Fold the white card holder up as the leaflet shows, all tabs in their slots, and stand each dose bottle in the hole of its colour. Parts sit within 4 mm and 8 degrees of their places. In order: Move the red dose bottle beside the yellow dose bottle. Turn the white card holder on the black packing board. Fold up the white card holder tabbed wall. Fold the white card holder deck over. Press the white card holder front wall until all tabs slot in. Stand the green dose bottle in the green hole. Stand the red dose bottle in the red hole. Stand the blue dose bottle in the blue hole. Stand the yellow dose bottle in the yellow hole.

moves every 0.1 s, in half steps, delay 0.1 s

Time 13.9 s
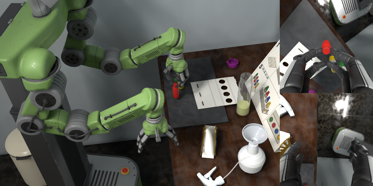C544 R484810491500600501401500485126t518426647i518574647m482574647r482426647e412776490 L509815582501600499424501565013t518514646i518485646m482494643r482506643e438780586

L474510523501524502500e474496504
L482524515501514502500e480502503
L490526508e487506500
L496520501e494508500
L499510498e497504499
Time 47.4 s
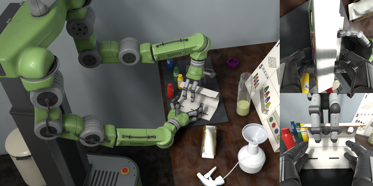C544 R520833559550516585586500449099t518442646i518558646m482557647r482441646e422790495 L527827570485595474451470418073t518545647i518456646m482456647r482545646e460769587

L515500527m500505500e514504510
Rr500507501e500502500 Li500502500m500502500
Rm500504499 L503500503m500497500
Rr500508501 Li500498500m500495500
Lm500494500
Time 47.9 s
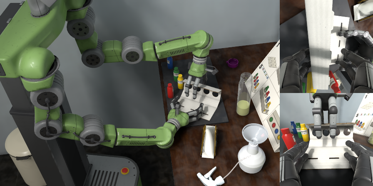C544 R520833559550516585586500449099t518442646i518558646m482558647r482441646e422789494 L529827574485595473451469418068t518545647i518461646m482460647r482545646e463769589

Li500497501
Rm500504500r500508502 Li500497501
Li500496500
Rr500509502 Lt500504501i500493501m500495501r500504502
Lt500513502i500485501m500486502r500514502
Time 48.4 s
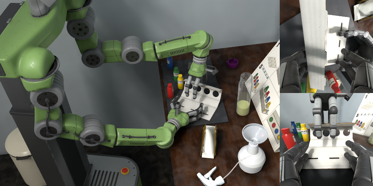C544 R520833559550516585586500449099t518442646i518558646m482558647r482441647e422789494 L529827574485595473451469418074t518546647i518456647m482455647r482545646e463769589

Rr500509501 Lt500520502i500477501m500477501r500523501
Lt500520500i500476499m500477499r500524499
Lt500513499i500484498m500484498
Rm500504499 Lt500510497
Rr500509501 Lm500497499
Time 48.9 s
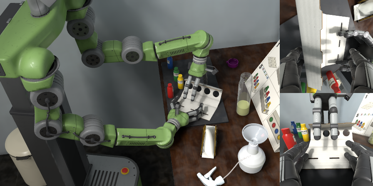C544 R520833559550516585586500449099t518442646i518558646m482558647r482441647e422789495 L529827574485595473451469418126t518570648i518427647m482428647r482573647e463769589

Lt500503499
R495524497 L500500500502500499500t500494501i500502500m500502500r500497500
R498504501 L503492501504500499500t500486501i500508500m500508500r500492500
R499484503r500509501 L503484503507498496500t500488500i500511500m500511500r500489500
R500472500 L503478503509498495500t500491499i500511499m500510499r500490499
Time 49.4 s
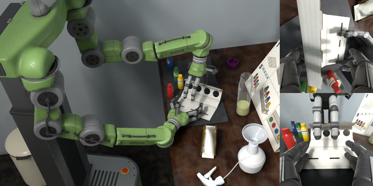C544 R520833560550517585586501449099t518442646i518558646m482559646r482445647e422789494 L530826575486596475451471418117t518565648i518432647m482432647r482568647e463769589

R493470492m500501500r500501500 L499476504509500495500t500495499i500510499m500510499r500490499
R477482470m500497500r500494499 L497482503t500495500i500511500m500511500r500489500
R466498455r500493499 Lt500495500i500512500m500512500r500488500
R475516464r500494499 Lt500494500i500511500m500512500r500488500
R491532486 Lt500493500i500505500m500505500r500495500
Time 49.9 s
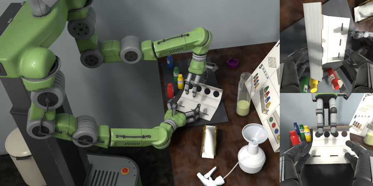C544 R516829553550518584586500449099t518442646i518558646m482559646r482444647e415787493 L530822576489597479451476416090t518555647i518449647m482449647r482551647e461767588

R500536500 Lt500493500i500504500m500504500r500496500
R501532502r500499500 Lt500500501
R496526501 Lt500497500i500514499m500514499r500486499
R494524500498500501500m500500501 Lt500487499i500528496m500528496r500472496
Rm500501501 Lt500478497i500535492m500535492r500465492
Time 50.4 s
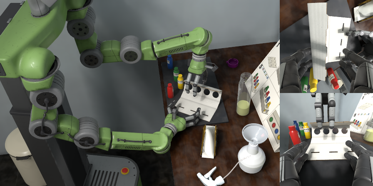C544 R517833553550516585586500449099t518442646i518558646m482558646r482441646e417789492 L530822576489597479451476416073t518548647i518460646m482460646r482540646e461767588

R494524502 Lt500499500i500489501m500489501r500511501
Rr500502501 Li500474503m500475503
Lt500511501i500467503m500467503r500527503
R492520503r500503501 Li500488500m500488500r500511500
R495502504 Li500500499m500499500r500503500
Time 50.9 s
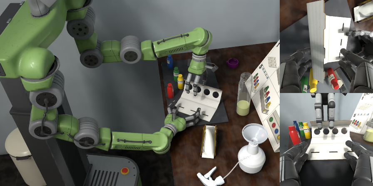C544 R517833552550516585586500449099t518442646i518558646m482557647r482441646e417790492 L530822575489597479451476416077t518544647i518451647m482451647r482544647e462767588

R497482503496498501500 Li500505500m500505500
R497472499m500501500
R496470495
R492484490m500499500r500499500 Li500501500
R489500487
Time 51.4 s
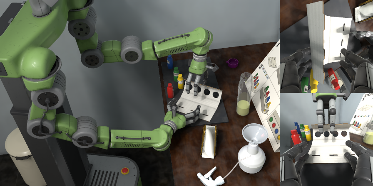C544 R516829552549518585586500450099t518442646i518558646m482559647r482443647e415788492 L530822576488597479451476416074t518545647i518454647m482454647r482545647e461767588

R493518492
R497532497
R500536500
R497532499
R494526500r500501500
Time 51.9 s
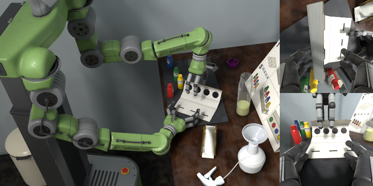C544 R516833551550517585586500450099t518442646i518558646m482557647r482441647e415790492 L530822576488597479451476416074t518545647i518455646m482455647r482545647e461767588

R494526500m500502499
Rr500502500
Li500501500
R492526501 L501500496
Rm500503500r500504501 L494494483500498500500
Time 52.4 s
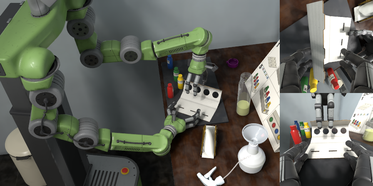C544 R516833551550516585586500450099t518442646i518558646m482556646r482440646e417790492 L530822576489597479451476416074t518545647i518455646m482455647r482545647e462767588

L486486471500496500500
Rm500504500r500505501 L482478466
L483474463
Rr500505501 L483476463
L483482463m500501500
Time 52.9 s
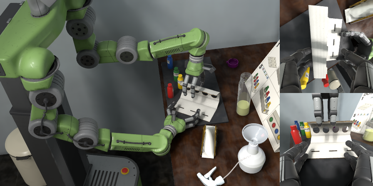C544 R516833551550516585586500450099t518442646i518558646m482557647r482441646e417790492 L526817568489597479452477415075t518545647i518454646m482454647r482545647e458766585

Rr500505501 L481496462
L478506461e484510489
Rm500504499r500506501 L478516461499500503500m500502500e484516489
L481520462i500502501
Rm500504500r500506502 L482522466m500503500
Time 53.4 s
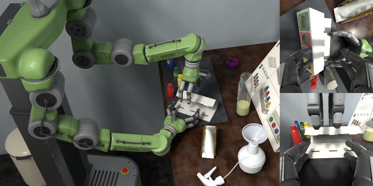C544 R516833551550516585586500450099t518442646i518558646m482557647r482441646e416791492 L521818558489597479452477415075t518545647i518454646m482454647r482545647e454766582

Rm500504500r500506502e504490501 L483520474e491510497
L491514486i500503500m500503500e491512497
Rr500506501 Li500504500e496508499
Lm500501500
Rm500505499r500507501 L502502499i500504500m500499500
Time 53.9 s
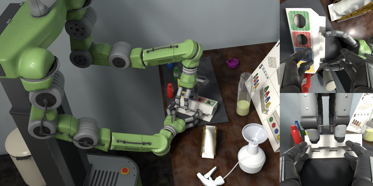C544 R516833551549516586587500450099t518442646i518558646m482558647r482441647e417789492 L518821554489597479452477415075t518545647i518454647m482456647r482545647e451769581

hold
L504498507t500503500i500501500m500496500r500502500
L513490519
L522486535t500502500i500499500
L529490547m500499500
L530498553i500498500
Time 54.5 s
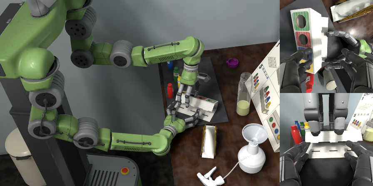C544 R516833551549516586587500450099t518442646i518558646m482558647r482442647e417789492 L520818557489597479452476415076t518547647i518455647m482453647r482547647e453767582

L530506553
L532508551
L532506551498500501500
L531496549494500502500
L529486547491500505500
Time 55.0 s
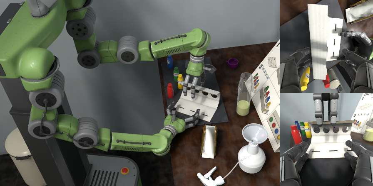C544 R516833551549516586587500450099t518442646i518558646m482558647r482442647e417789492 L528819571488597478452475416078t518547647i518453647m482453647r482547647e460766586

L527484548491500505500
L528490552491500505500
L527500550493500504500
Rr500507500 L524504545e527498523
Re500500500 L517506530
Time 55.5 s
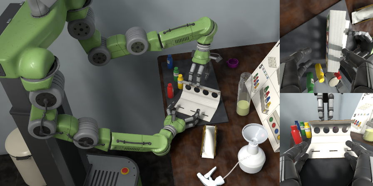C544 R516833551549516586587500450099t518442646i518558646m482558647r482442647e417789492 L535816583483594470454466418078t518547647i518453647m482453647r482547647e470760593

L509504514
Rr500508501
hold
hold
hold
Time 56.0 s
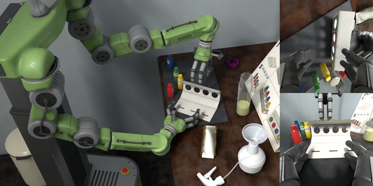C544 R516833551550516585586500450099t518442646i518558646m482558647r482442646e417789492 L537817588483594470454466418078t518547647i518453647m482453647r482547647e472760595

hold
L501502497
Rr500508502
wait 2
L497502491t500495500i500505500m500505500r500495500
L492506482
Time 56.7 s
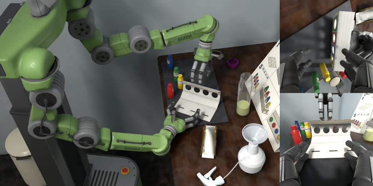C544 R516833551549516586587500450099t518442646i518558646m482558647r482442647e417789492 L537817587483594470454466418078t518547647i518453647m482453647r482547647e472760595

L491514480i500505500m500505500
Rr500509501 L494520483t500496500i500505500m500505500r500495500
L498524488t500496500i500505500m500505500r500495500
L498524494t500497500
L499516498t500490499i500515498m500515498r500485498
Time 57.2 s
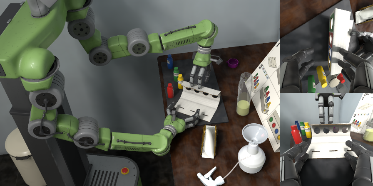C544 R516833551549516586587500450099t518442646i518558646m482558647r482442647e417789492 L535821583483594470454466418063t518540647i518461647m482460647r482540647e470763593

L503504501t500483497i500524495m500525495r500475495
L504488507498500501500t500490499i500514498m500514498r500486498
L509474514496500501500t500507501i500490502m500490502r500510502
L514476523494498502500i500483503
L518486528495500504500m500486502r500514502
